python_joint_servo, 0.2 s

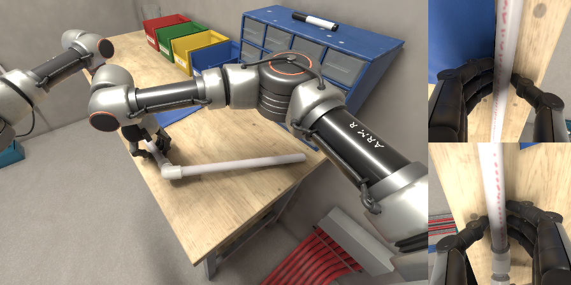R joints 93 -10 -96 84 89 -92 152, 525 138 924, 9 -14 -99, 52 -84 17, 23, tips 0 -24 145, 23 17 146, 0 17 146, -23 17 146. L joints 84 28 -80 60 87 -85 -27, 763 286 922, 9 -15 -99, -52 83 -17, 23, tips 0 24 145, 23 -16 146, 0 -16 146, -23 -16 146. Torso joints 654. Base. Head -5 48. Camera 128 -7 1382, 67 -6 -74, -9 -100 0
right.servo_j([1.615, -0.180, -1.679, 1.461, 1.551, -1.609, 2.650])
right.gripper.move(0.023)
right.move_thumb(0.000, -0.024, 0.145)
right.move_index(0.023, 0.017, 0.146)
right.move_middle(0.000, 0.017, 0.146)
right.move_ring(-0.023, 0.017, 0.146)
left.servo_j([1.467, 0.493, -1.397, 1.052, 1.510, -1.483, -0.464])
left.gripper.move(0.023)
left.move_thumb(0.000, 0.024, 0.145)
left.move_index(0.023, -0.016, 0.146)
left.move_middle(0.000, -0.016, 0.146)
left.move_ring(-0.023, -0.016, 0.146)
torso.move(0.654)
base.move(0.000, 0.000, 0.000)
head.move(-0.089, 0.838)

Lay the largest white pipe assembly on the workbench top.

right.servo_j([1.618, -0.181, -1.676, 1.461, 1.554, -1.612, 2.649])
right.gripper.move(0.027)
right.move_thumb(0.000, -0.027, 0.145)
right.move_index(0.023, 0.021, 0.146)
right.move_middle(0.000, 0.021, 0.146)
right.move_ring(-0.023, 0.021, 0.146)
left.servo_j([1.469, 0.491, -1.397, 1.049, 1.512, -1.488, -0.465])
left.gripper.move(0.028)
left.move_thumb(0.000, 0.028, 0.145)
left.move_index(0.023, -0.021, 0.146)
left.move_middle(0.000, -0.021, 0.146)
left.move_ring(-0.023, -0.021, 0.146)
